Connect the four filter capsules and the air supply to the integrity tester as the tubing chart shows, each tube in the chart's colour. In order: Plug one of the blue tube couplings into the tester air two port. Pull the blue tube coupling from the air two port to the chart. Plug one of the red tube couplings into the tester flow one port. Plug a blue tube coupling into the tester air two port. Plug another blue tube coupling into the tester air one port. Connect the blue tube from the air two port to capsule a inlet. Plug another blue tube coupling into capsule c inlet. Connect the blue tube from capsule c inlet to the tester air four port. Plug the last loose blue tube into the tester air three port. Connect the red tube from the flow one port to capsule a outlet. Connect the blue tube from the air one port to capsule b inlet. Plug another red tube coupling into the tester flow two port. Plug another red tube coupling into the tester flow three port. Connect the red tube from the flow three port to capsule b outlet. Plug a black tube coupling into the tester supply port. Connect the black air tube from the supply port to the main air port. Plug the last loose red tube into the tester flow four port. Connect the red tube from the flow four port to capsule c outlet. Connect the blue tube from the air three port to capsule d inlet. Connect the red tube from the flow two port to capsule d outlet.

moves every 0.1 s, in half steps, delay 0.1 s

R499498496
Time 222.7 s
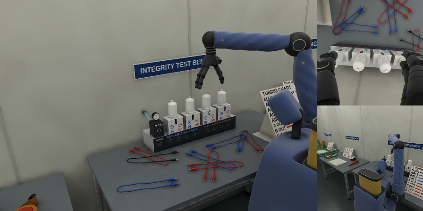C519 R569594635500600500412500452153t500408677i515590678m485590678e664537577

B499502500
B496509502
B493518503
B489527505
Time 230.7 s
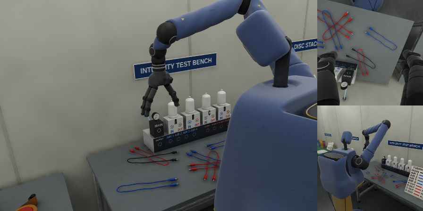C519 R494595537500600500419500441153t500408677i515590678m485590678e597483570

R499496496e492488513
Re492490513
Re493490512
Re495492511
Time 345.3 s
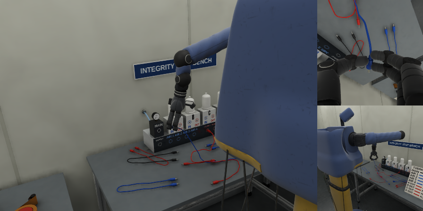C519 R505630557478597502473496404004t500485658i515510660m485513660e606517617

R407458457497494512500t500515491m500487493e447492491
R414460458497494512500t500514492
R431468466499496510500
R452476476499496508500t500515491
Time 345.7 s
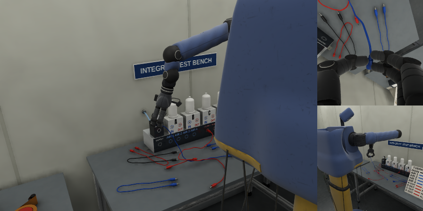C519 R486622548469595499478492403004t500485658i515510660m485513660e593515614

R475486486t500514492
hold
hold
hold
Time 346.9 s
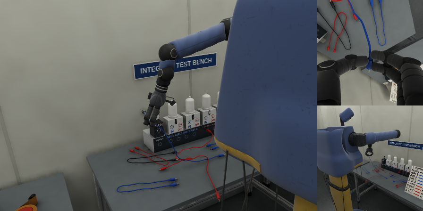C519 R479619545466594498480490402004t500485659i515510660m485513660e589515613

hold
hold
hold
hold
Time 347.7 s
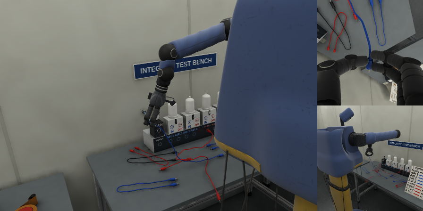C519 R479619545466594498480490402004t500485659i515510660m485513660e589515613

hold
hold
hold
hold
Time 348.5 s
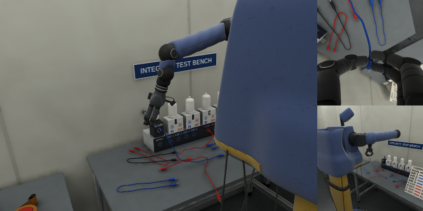C519 R479619545466594498480490402004t500485659i515510660m485513660e589515613

hold
hold
hold
hold
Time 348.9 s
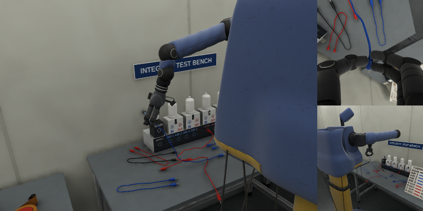C519 R479619545466594498480490402004t500485659i515510660m485513660e589515613

hold
hold
hold
hold
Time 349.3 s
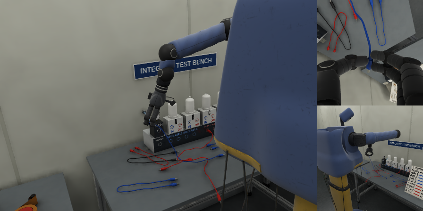C519 R479619545466594498480490402004t500485659i515510660m485513660e589515613

hold
hold
hold
hold
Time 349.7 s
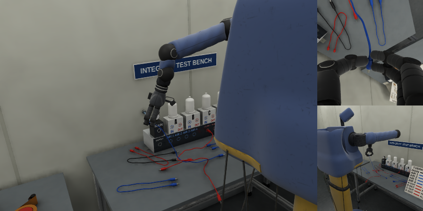C519 R479619545466594498480490402004t500485659i515510660m485513660e589515613

hold
hold
hold
hold
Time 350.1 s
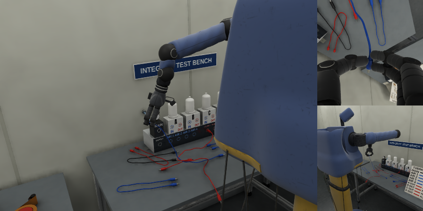C519 R479619545466594498480490402004t500485659i515509660m485513660e589515613

hold
hold
hold
hold
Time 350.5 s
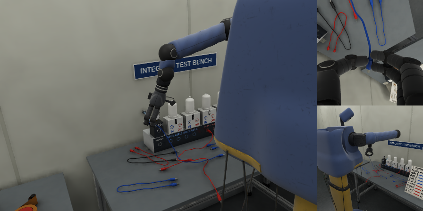C519 R479619545466594498480490402004t500485659i515509660m485513660e589515613

R523492514500500502500
R549486532500500504500
R573482547501500506500t500515491i500488493m500487493e609494528
R583482552503500506500t500514492i500489494m500488494e619488523
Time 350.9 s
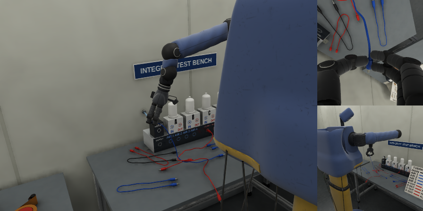C519 R484618549465593498480490402004t500485659i515509660m485513660e597515615

R586482556502500504500t500515491i500488493m500487493
R585482552502500504500i500488494
R585484550502502504500
R589486550502502504500e637498501
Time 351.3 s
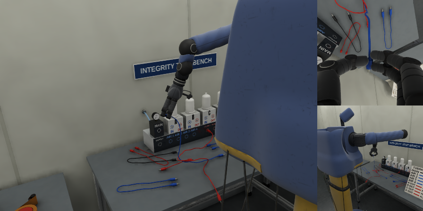C519 R501614560461592499481491402004t500485659i515509660m485513660e622513619

R591488548504500502500t500514491
R593490545504500502500
R592494542504500502500t500515491i500488493
R594494541504500500500e630504476
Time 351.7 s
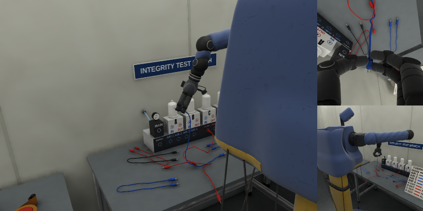C519 R520612571459591502480493402004t500485659i515509660m485513660e649512618

R596498539504502500500e628498470
R596502537504502498500
R598506535506500495500
R596502535506500495500
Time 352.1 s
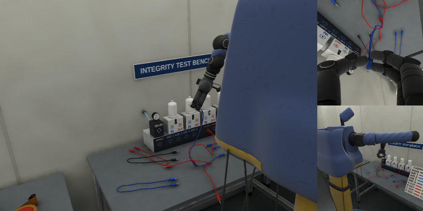C519 R541613580458591504479495402004t500485659i515509660m485513660e675513612

R595506531506502495500
R591508530504502496500e604504448
R575506523504500496500e584502458
R554504515e561500468
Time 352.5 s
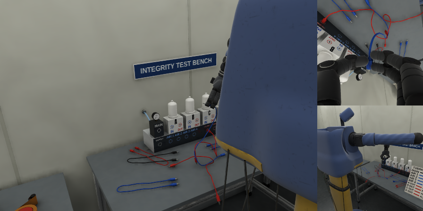C519 R561614588461592508479499402004t500485659i515509660m485513660e697514603

R527502506
R508498501502500498500
hold
hold
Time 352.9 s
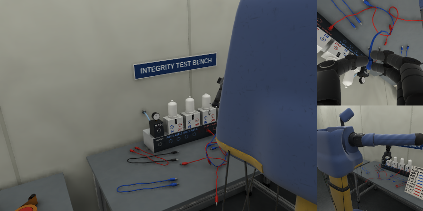C519 R568615590462592509479501402004t500485659i515509660m485513660e704514599

hold
hold
hold
hold
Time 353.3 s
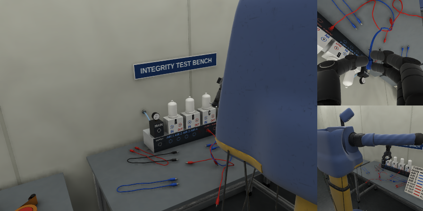C519 R569615590462592509479501402004t500485659i515509660m485513660e704514599

R498498496
hold
hold
hold
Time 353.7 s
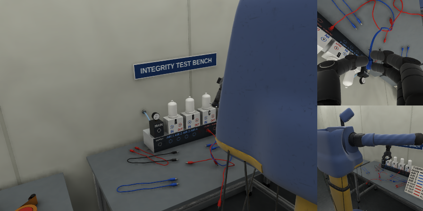C519 R568615590462592509479501402004t500485659i515509660m485513660e704514599

hold
hold
hold
hold
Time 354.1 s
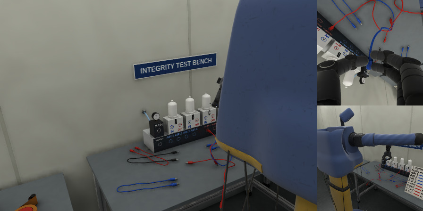C519 R568615590462592509479501402004t500485659i515509660m485513660e704514599

hold
hold
hold
hold
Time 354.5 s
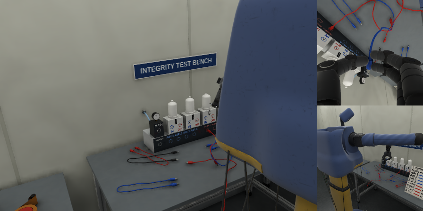C519 R568615590462592509479501402004t500485659i515509660m485513660e704514599

hold
hold
hold
hold
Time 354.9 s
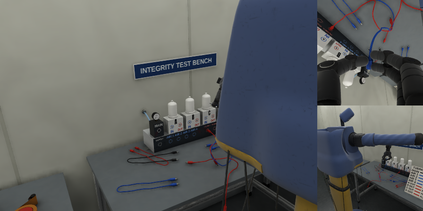C519 R568615590462592509479501402004t500485659i515509660m485513660e704514599

hold
hold
hold
hold
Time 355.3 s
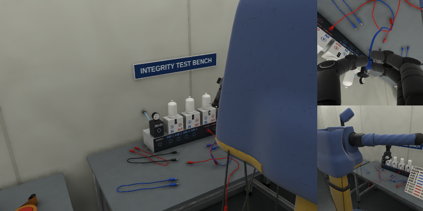C519 R568615590462592509479501402004t500485659i515509660m485513660e704514599

hold
hold
hold
hold
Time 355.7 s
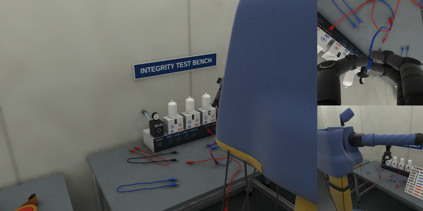C519 R568615590462592509479501402004t500485659i515509660m485513660e704514599

hold
hold
hold
hold
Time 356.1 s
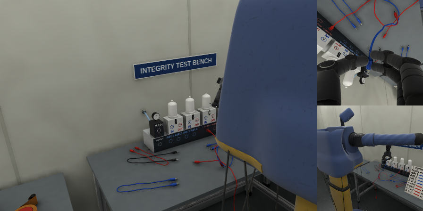C519 R568615590462592509479501402004t500485659i515509660m485513660e704514599

hold
hold
hold
hold
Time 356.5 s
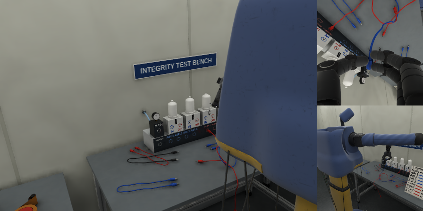C519 R568615590462592509479501402004t500485659i515509660m485513660e704514599

hold
hold
hold
hold
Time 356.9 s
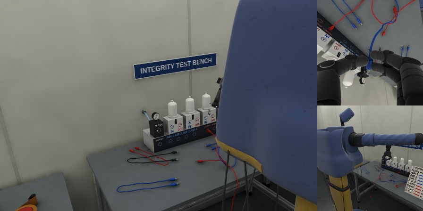C519 R568615590462592509479501402004t500485659i515509660m485513660e704514599

hold
hold
hold
hold
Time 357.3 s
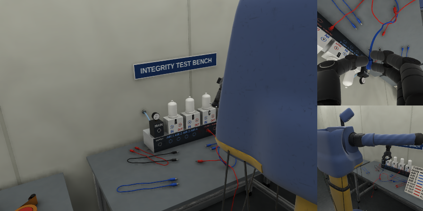C519 R568615590462592509479501402004t500485659i515509660m485513660e704514599

hold
hold
hold
hold
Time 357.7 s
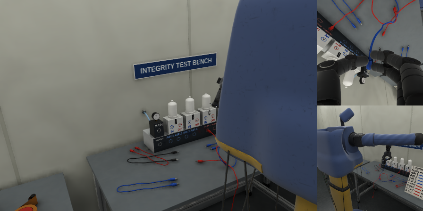C519 R568615590462592509479501402004t500485659i515509660m485513660e704514599

hold
hold
hold
hold
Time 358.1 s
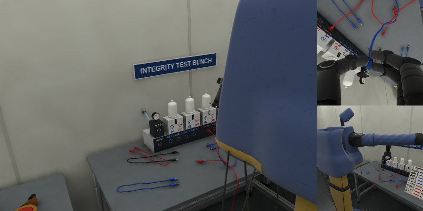C519 R568615590462592509479501402004t500485659i515509660m485513660e704514599

hold
hold
hold
hold
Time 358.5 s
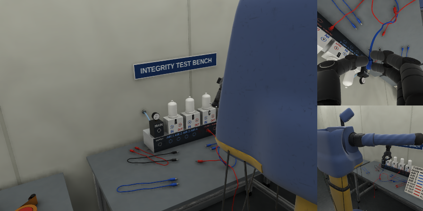C519 R568615590462592509479501402004t500485659i515509660m485513660e704514599

hold
hold
hold
hold
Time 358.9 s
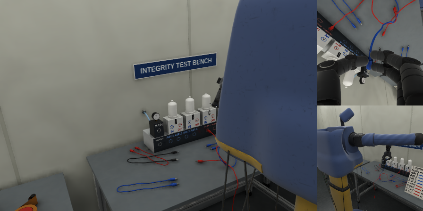C519 R568615590462592509479501402004t500485659i515509660m485513660e704514599

hold
hold
hold
hold
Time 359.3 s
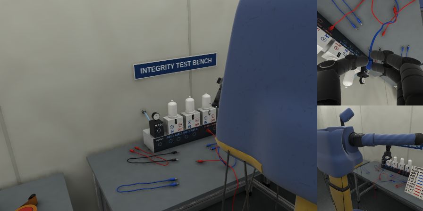C519 R568615590462592509479501402004t500485659i515509660m485513660e704514599

hold
hold
hold
hold
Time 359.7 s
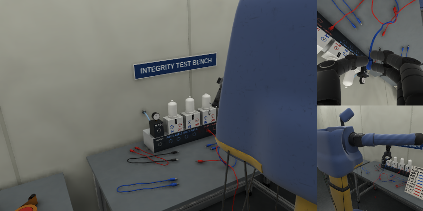C519 R568615590462592509479501402004t500485659i515509660m485513660e704514599

hold
hold
hold
hold
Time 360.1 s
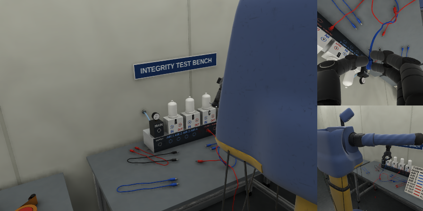C519 R568615590462592509479501402004t500485659i515509660m485513660e704514599

hold
hold
hold
hold
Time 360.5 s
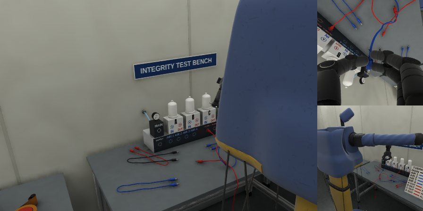C519 R568615590462592509479501402004t500485659i515509660m485513660e704514599

R510476501503500506500
R522456504505500512500
R535440507506500516500i500488493m500486493
R537438505508500517500m500487493
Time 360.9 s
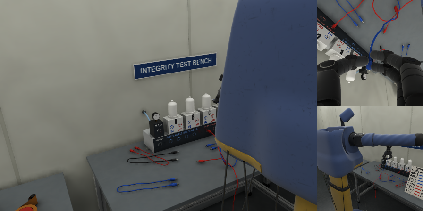C519 R571610591458590511479502402004t500485659i515509660m485513660e711514595

R535436507508502517500m500486493
R533438507508500517500
R531436509510500517500t500517489i500486492m500485492
R531438509510500517500t500519488i500485491m500483491
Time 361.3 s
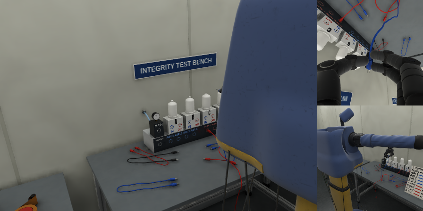C519 R579597593447583516478505403004t500485659i515509660m485513661e728515580

R527446506507500515500
R522458504507500511500t500516490i500487493m500486493
R512474501
Rt500515491i500488493
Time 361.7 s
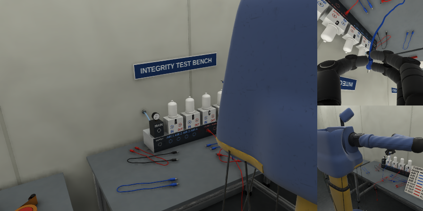C519 R584587595439577521477509403004t500485659i515509661m485513661e741516566

hold
hold
hold
hold
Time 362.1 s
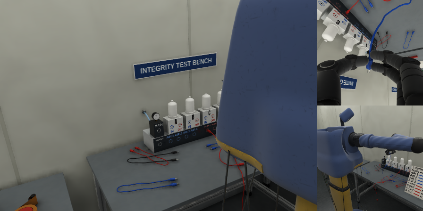C519 R584586596439577521477508403004t500485660i515509661m485513661e742516565

hold
hold
hold
hold
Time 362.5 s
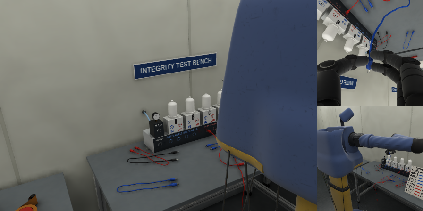C519 R584586595439577521477508403004t500485660i515509661m485513661e742516565

hold
hold
hold
hold
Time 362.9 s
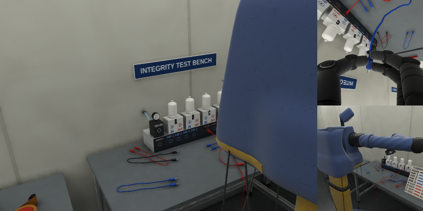C519 R584586595439577521477508403004t500485660i515509661m485513661e742516565

hold
hold
hold
hold
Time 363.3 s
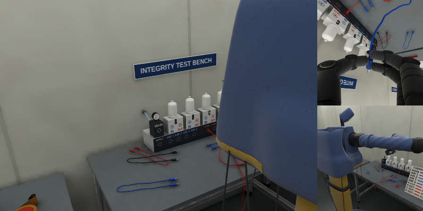C519 R584586595439577521477508403004t500485660i515509661m485513661e742516565

hold
hold
hold
R475504486494504501500
R447510475488506499500
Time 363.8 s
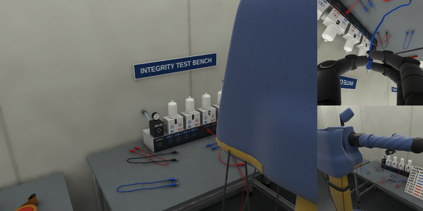C519 R584586595439577521477508403004t500485660i515509661m485513661e742516565

R425514467486506499500e435484574
R418516463484508498500t500517489i500486492m500485492e425484577
R418518462484508498500t500519488i500485491m500483491
R420520459485508495500t500520486i500483490m500482490
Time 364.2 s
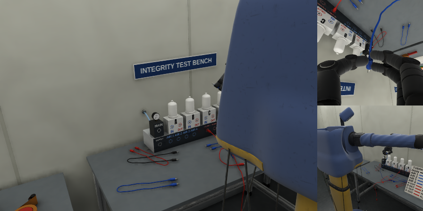C519 R568590589441579515472497404004t500485660i515509661m485513661e728513580

R420522461485508495500e399486578
R420524463485510493500
R418528466487510491500
R419532468487510489500
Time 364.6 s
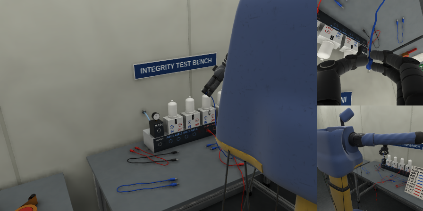C519 R552596582445583510465488407003t500485660i515508661m485513661e705511598

R421538469489510489500
R423540473491510487500e372498552
R425544473493510487500e366496545
R425548475493512485500
